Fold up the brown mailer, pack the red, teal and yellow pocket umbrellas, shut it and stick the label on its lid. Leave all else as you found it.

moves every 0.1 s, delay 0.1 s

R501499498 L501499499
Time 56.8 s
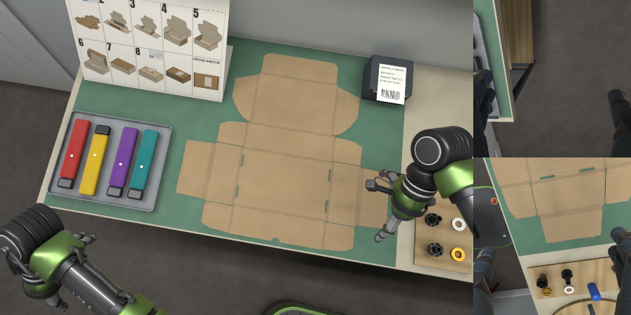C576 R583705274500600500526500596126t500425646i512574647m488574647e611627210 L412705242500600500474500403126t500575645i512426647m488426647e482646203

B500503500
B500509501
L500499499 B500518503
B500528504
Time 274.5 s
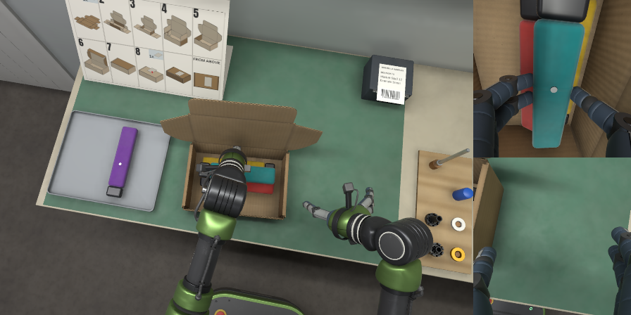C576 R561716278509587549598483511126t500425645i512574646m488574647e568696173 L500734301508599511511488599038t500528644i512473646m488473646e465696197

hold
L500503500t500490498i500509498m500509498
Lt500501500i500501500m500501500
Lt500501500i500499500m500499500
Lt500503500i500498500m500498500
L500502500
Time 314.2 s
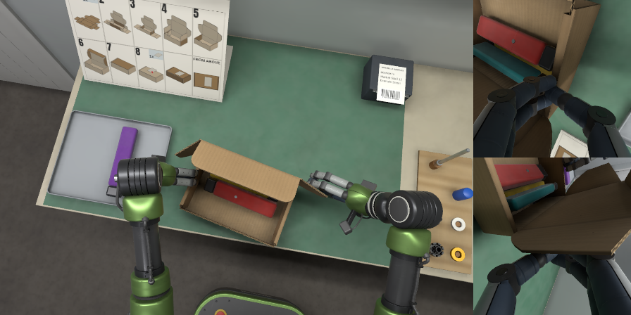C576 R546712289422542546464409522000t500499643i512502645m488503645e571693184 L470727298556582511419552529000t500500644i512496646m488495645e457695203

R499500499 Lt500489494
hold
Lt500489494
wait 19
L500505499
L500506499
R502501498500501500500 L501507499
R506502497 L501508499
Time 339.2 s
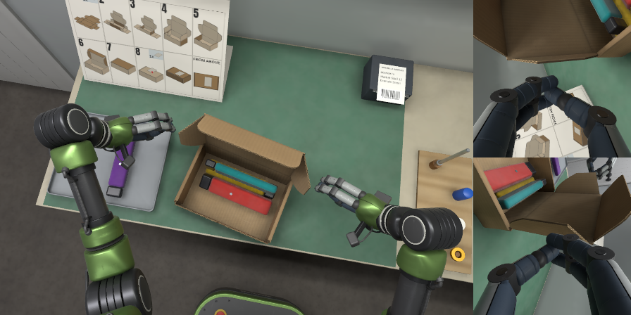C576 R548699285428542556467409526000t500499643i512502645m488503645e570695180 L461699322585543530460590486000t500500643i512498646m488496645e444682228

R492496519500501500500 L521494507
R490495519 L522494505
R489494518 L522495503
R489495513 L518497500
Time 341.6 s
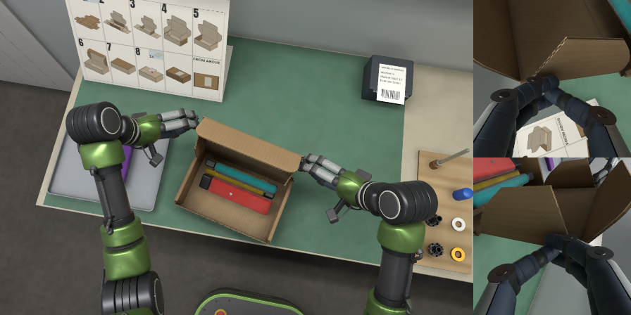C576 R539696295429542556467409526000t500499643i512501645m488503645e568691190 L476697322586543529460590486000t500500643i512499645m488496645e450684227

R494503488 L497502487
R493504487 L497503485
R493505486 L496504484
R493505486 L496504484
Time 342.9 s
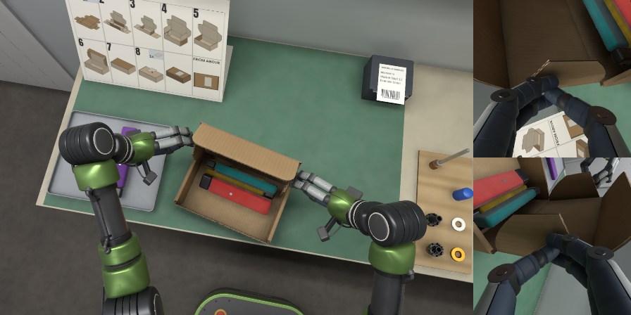C576 R534699287429542556467409526000t500499643i512501645m488503645e567694181 L472700313586543529460590486000t500500643i512499645m488496645e449688219

L478500507
R500500499 L475500509
L475499509
L477497508
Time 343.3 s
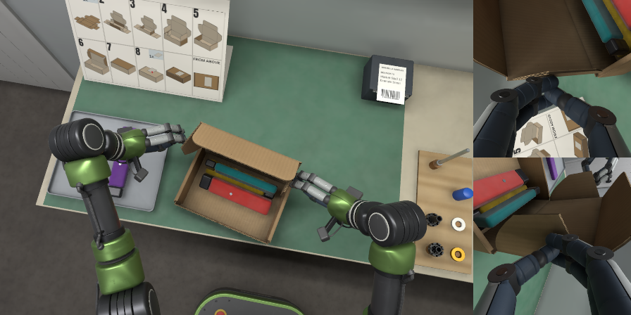C576 R534699287429542556467409526000t500499643i512501645m488503645e567695181 L467700315586543529460590486000t500500643i512499645m488496645e447687222

L485497505
hold
hold
hold
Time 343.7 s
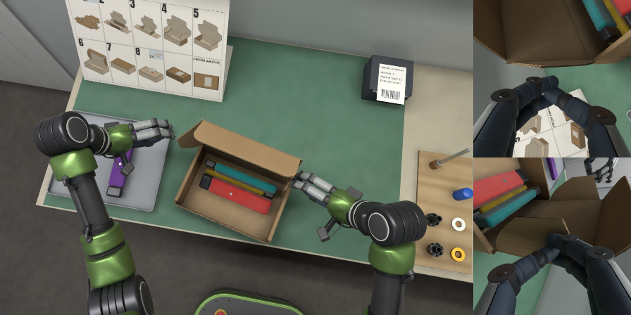C576 R534699287429542556467409526000t500499643i512501645m488503645e567695181 L460699318586543529460590486000t500500643i512499645m488496645e444684225

L503497499501499500500t500490495
L506494499t500499498i500501498m500500499
L511490500502497499500t500518503i500486501m500481502
L515486501503496498500t500537503i500464501m500466502
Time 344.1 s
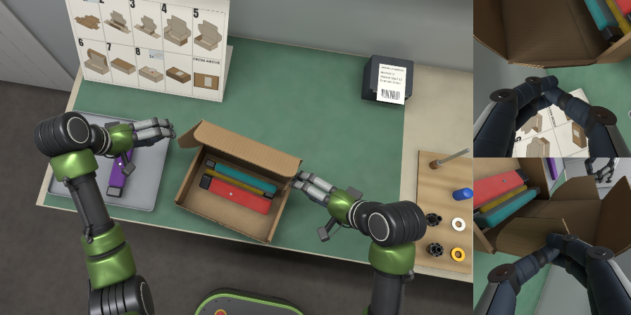C576 R534699287429542556467409526000t500499643i512501645m488503645e567695181 L461698318585542530460591486000t500501642i512497645m488495645e444685225

L519483502504495498500i500466502m500470502
L522480503505495498500t500526500i500476500m500478499
L521482503505496498500i500487499m500489499
L518485502504497498500
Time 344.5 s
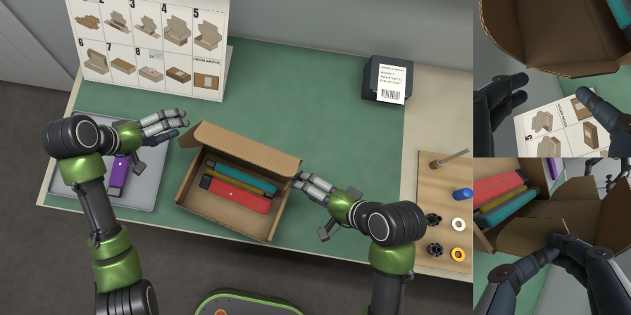C576 R534699287429542556467409526000t500499643i512501645m488503645e567695181 L468693319584539537463592488059t500539646i512463647m488462647e447686223

L511490500i500496500
hold
hold
L500499499
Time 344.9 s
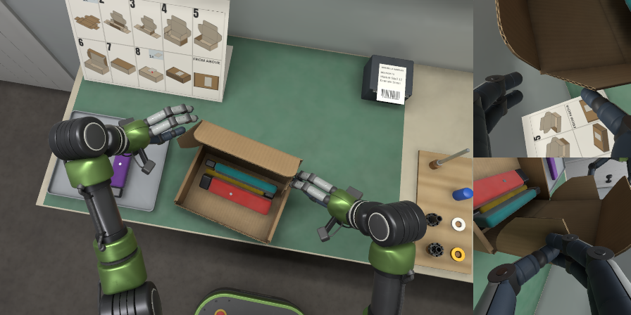C576 R534699287429542556467409526000t500499643i512501645m488503645e567695181 L471690320584537539464593490067t500543645i512458647m488458646e448687222

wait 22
L504499497
L507499495
L509499492
L508499489
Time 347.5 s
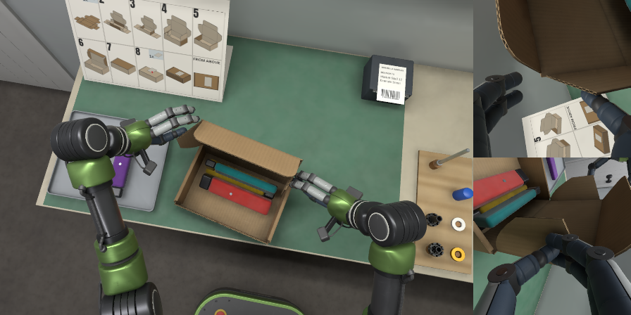C576 R534699287429542556467409526000t500499643i512501645m488503645e567695181 L472690319584537539464593490067t500543645i512458647m488458646e449687221

L508499488
L508499487
L509499488
L510499489t500501500
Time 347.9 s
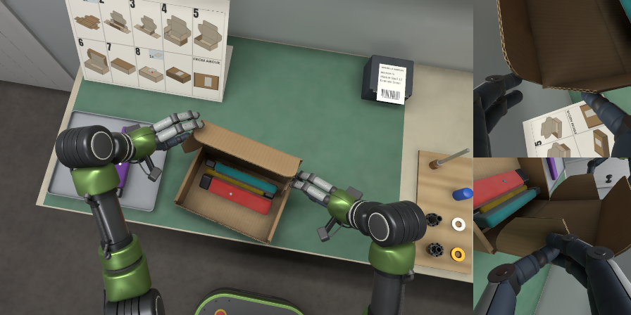C576 R534699287429542556467409526000t500499643i512501645m488503645e567695181 L475690316584537540464593490067t500543645i512458647m488458646e450689219

L510499492
L508500494
L504502495501499499500
L500504494502499499500
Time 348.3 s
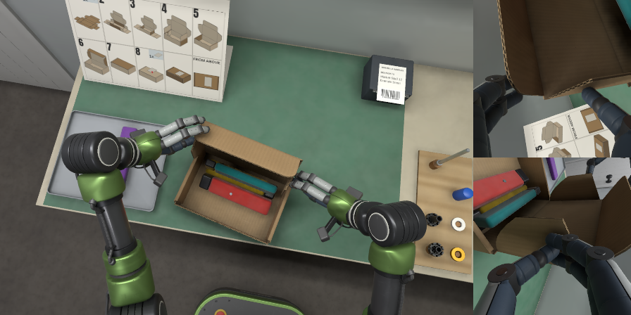C576 R534699287429542556467409526000t500499643i512501645m488503645e567695181 L478690313584537539464593490068t500543645i512458647m488458646e451690216

R500500497 L498505493502500499500
R499502494 L497505492503500498500
R496504491 L495506488506500497500
R494506488 L494508483509500496500i500502500
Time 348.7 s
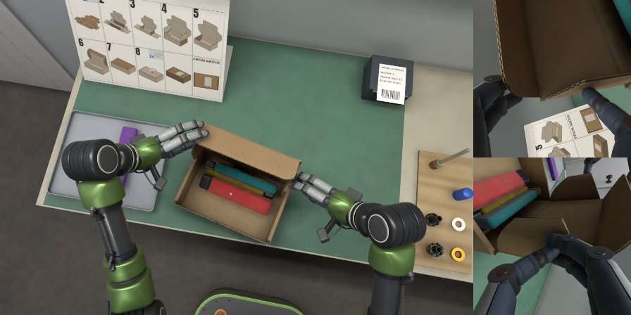C576 R534700286429542556467409526000t500499643i512501645m488503645e567695180 L477691311585534541466594493069t500543645i512456647m488458646e451691213

R494507486 L493510481511500495500
R494507485 L493511480512500495500i500503500
R495506487 L494510483511500495500
R496505489 L494509486509500496500t500499500
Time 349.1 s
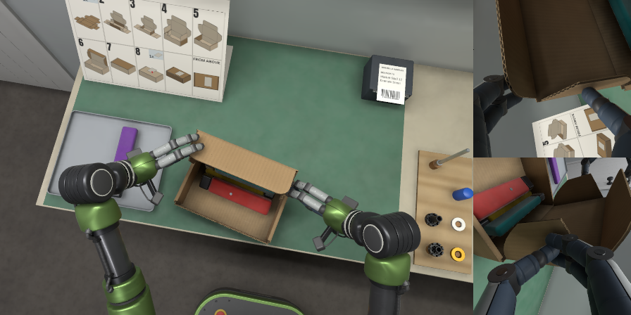C576 R532702282429542556467409526000t500499643i512501645m488503645e566696176 L474694306586524545471595504069t500543645i512456647m488458646e452694203

L497505491506500497500i500504499
R499501497
L500500497i500505499
R500500499 L500500498
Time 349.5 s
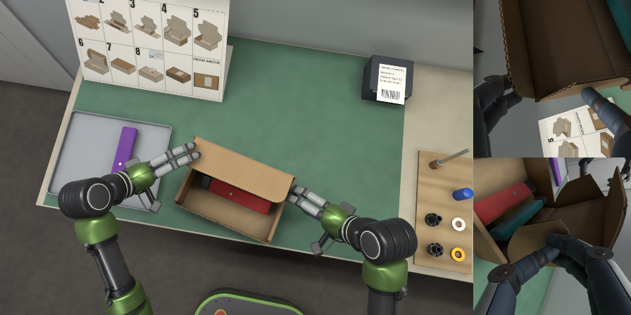C576 R531703280429542556467409526000t500499643i512501645m488503645e566696173 L473696303587519546474596511068t500543645i512457646m488458646e453696197

Li500504500
Li500504500
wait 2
Li500505500
Lt500500501i500505501
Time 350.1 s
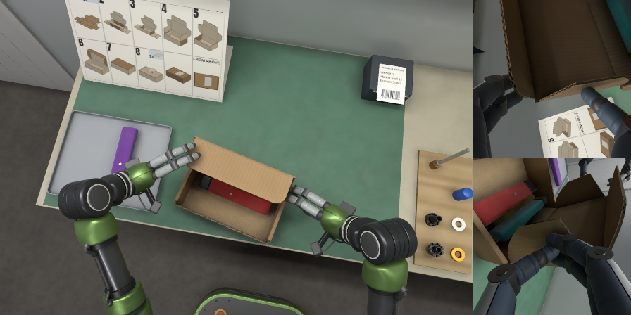C576 R531703280429542556467409526000t500499643i512501645m488503645e566696173 L473696303587519546474596511068t500543645i512457646m488458646e453696197

hold
hold
Lt500501500
hold
hold
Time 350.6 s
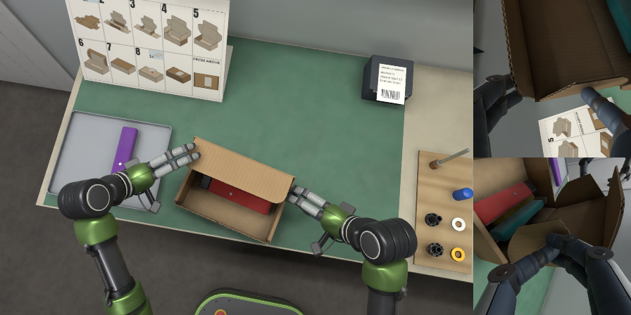C576 R531703280429542556467409526000t500499643i512501645m488503645e566696173 L473696303587519546474596511067t500543646i512458647m488458646e453696197

Li500504499
hold
hold
Lt500500499
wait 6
Li500503499
R500500499 L500500498501500500500
R499502497 L499503494503500499500t500499501i500503500
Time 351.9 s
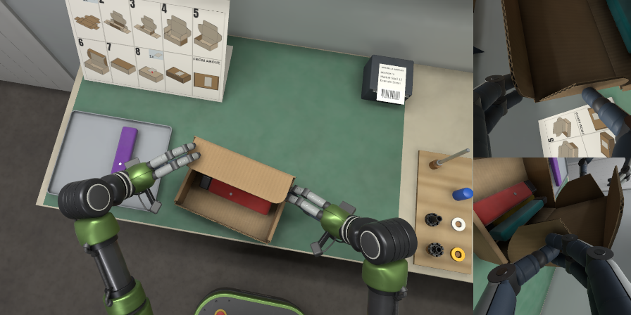C576 R531703280429542556467409526000t500499643i512501645m488503645e566696173 L473696303587519546474596511068t500544645i512458646m488458646e453696197

R498505494 L497506490506500497500
R496508491 L495511485510500496500
R495511490 L493514483512500495500
R494513489 L492517482514500494500
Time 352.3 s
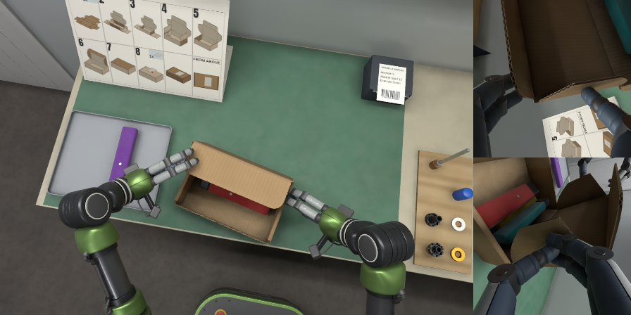C576 R530705278429542556467409526000t500499643i512501645m488503645e566697171 L472698300587512547477596518068t500543646i512458647m488458646e454697193

R494515488 L493518482514500494500
R494516488 L493520482515500494500
R495517488 L494522482515500493500
R496518489 L495523483515500493500
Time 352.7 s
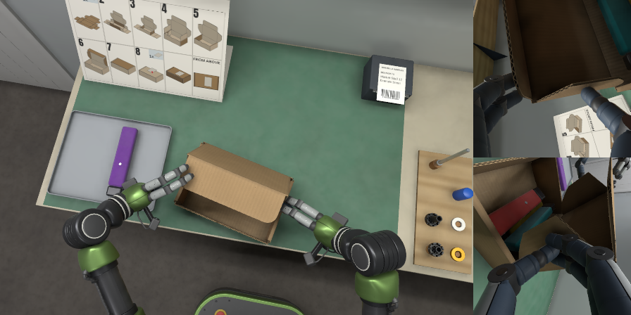C576 R528711274429542556467409526000t500499643i512501645m488503645e566697166 L469704294588499548483593533068t500543646i512457647m488458646e456698184

R497518490 L496523485514500494500t500500499i500505500
R498517492 L497521487512500495500
R499513493 L498517489510500496500
R499508496
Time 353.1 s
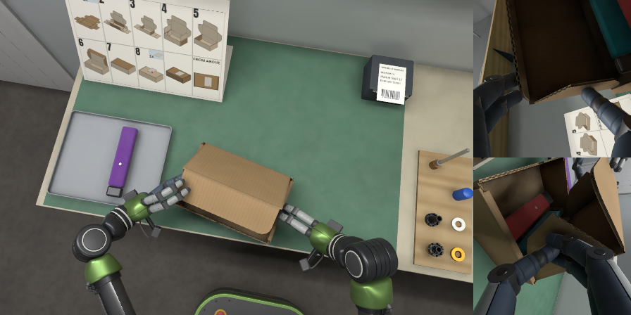C576 R527716271429542556467409526000t500499643i512501645m488503645e566698161 L467711290587485546490588547068t500543645i512458647m488458646e458698179

L500505496
R500501499
hold
hold
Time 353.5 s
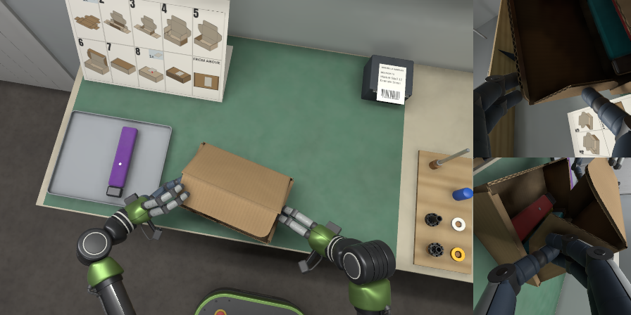C576 R527718271429542556467409526000t500499643i512501645m488503645e566698160 L467713289587482546492586551068t500543645i512458647m488458646e459698178

Lt500500501
hold
hold
hold
L501499499501500500500
hold
Li500503500
hold
hold
Lt500499499
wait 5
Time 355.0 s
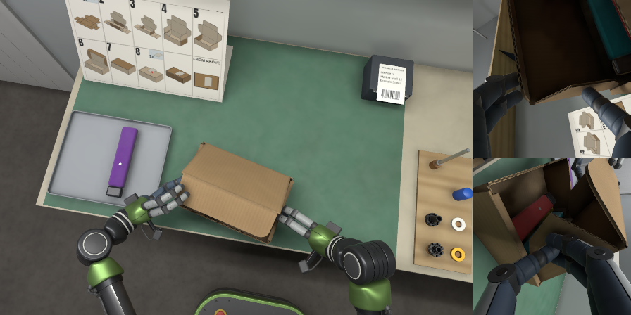C576 R527718271429542556467409526000t500499643i512501645m488503645e566698160 L467713289587481546492586551068t500544645i512458647m488458646e459698178

hold
hold
Lt500498500i500502499
Lt500498501
hold
Li500502500
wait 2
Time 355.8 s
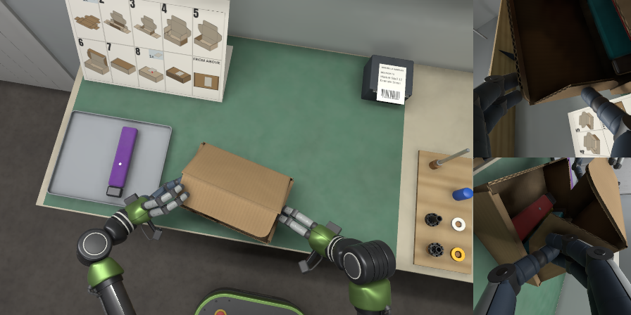C576 R527718271429542556467409526000t500499643i512501645m488503645e566698160 L467713289587481546492586551068t500543646i512458646m488458646e459698178

hold
hold
hold
Li500503501
hold
hold
hold
Lt500499499
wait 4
Li500503499
hold
hold
Lt500500501
L501500499
hold
Lt500499500i500503500m500501500
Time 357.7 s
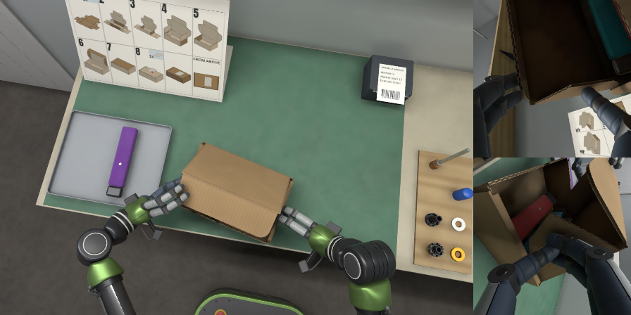C576 R527718271429542556467409526000t500499643i512501645m488503645e566698160 L467713289587481546492586551068t500543646i512458646m488458646e459698178

R503499498 L497497501t500497499m500503500
R507499497 L490493504t500492499i500507500m500507500
R512499496 L483484505498499499500t500487498i500511499m500510499
R517499495500499500500 L478474505495499498500t500490499i500509499m500507499
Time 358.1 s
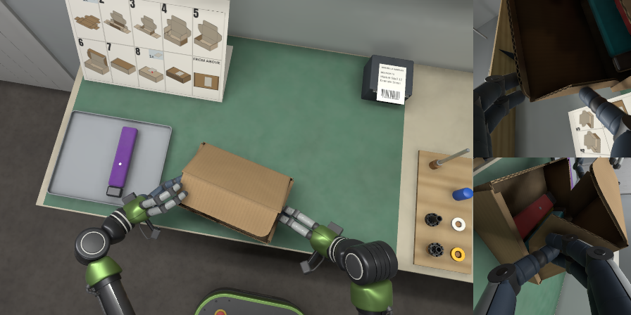C576 R528718270429542556467409526000t500499643i512501645m488503645e566698160 L465712289587481546492586551060t500538645i512459646m488463646e458698178

R521500498500498501500 L477464503491499496500t500493499i500509499m500506499
R524502504500495501500t500510495i500491496 L478455501487498494500t500509501i500496501m500493501
R525505512501493502500 L484451497483499493500i500493501
R524506519501492502500 L492450493481499492500i500494501m500493501
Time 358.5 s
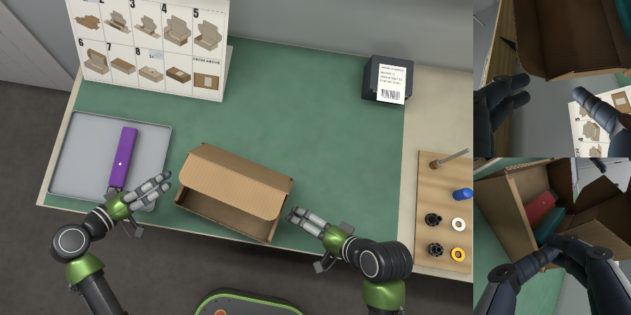C576 R535718270426542553467409525000t500499643i512501646m488503645e567698160 L458700291585483550495591541053t500535645i512465646m488465646e456698182

R522507522501492502500t500509496i500492496m500493497 L502454490481500492500
R521507524501491501500t500508496m500494497 L510460488480500492500
R520508525501491501500t500507496i500493496 L519468486480499492500
R519509527501492501500t500507497i500494497m500495498 L525475486480498493500
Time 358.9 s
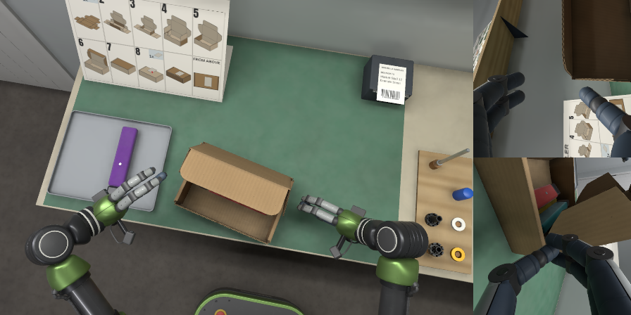C576 R543721278420539546467408521000t500499643i512502646m488504645e568697169 L458685288583487554503598518063t500541645i512461647m488461647e455698184

R515511527501492502500t500507496i500493496m500494497 L530481486480498494500
R511512526501493501500t500508496 L532485487480497495500
R506512526501494501500 L534489487480496496500
R503512527501494501500i500492496m500493496 L535494487480494497500
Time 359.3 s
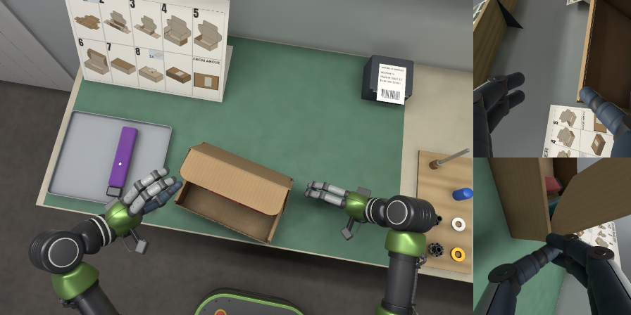C576 R547725287416537539467407516000t500499643i512502646m488504645e572694182 L468679284581496559509599494063t500541645i512461647m488461647e457698181

R503512528501494501500t500509495m500493497 L536497486480493497500
R504511529501494501500 L537498485480493498500
R502511529500495501500i500491496m500492497 L537499485480492498500
R498511528500495500500t500509495 L535500487480491499500
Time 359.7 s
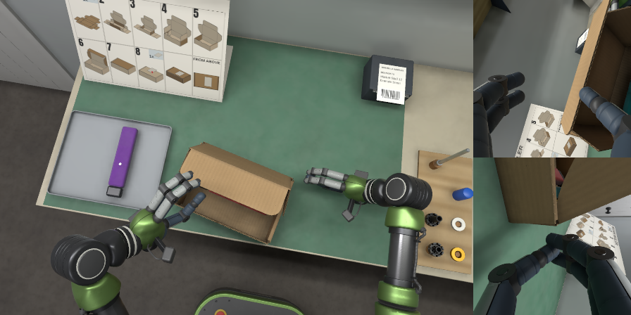C576 R548729296412535533467406513000t500500643i512502645m488504645e574689194 L480678279575509565513595472063t500541645i512461647m488461647e459698176

R490511524501496500500m500493496 L534503489481490500500
R481510519501496500500t500507496i500493496m500494497 L533504489482489500500
R474509513 L532505489482488501500
R471507510500498500500t500509496i500491496m500493497 L531505488483488501500
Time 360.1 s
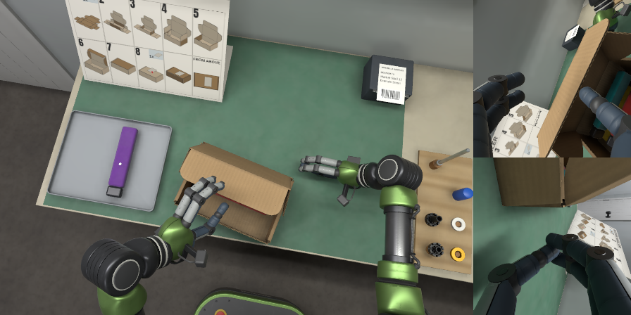C576 R545733305410534528468406511000t500499643i512502646m488504645e575683206 L492680276567524570518587453063t500541645i512461647m488461647e459698173

R472506505t500511494i500490495m500491496 L529505488484488501500
R473506501500499500500t500510494m500492496 L528506489486489501500
R477505497t500508496i500492496m500493497 L524505490488490501500
R482504495t500508496 L521504492491492501500
